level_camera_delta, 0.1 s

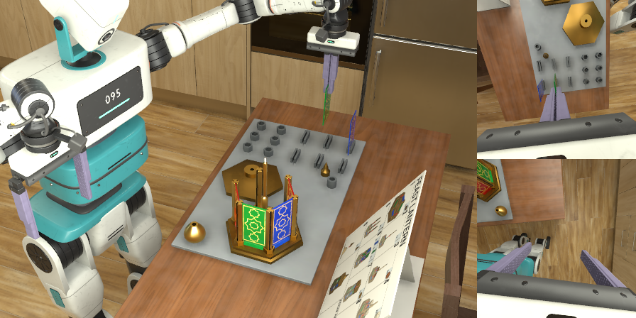R -360 830 917, 0 100 0, -57 0 -82, 128. L 241 891 1484, 0 100 1, -93 0 36, 2. Base. Camera 1997, -1 61 79, 100 1 0

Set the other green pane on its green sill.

R500500500 L485491476500490500501 B500500500
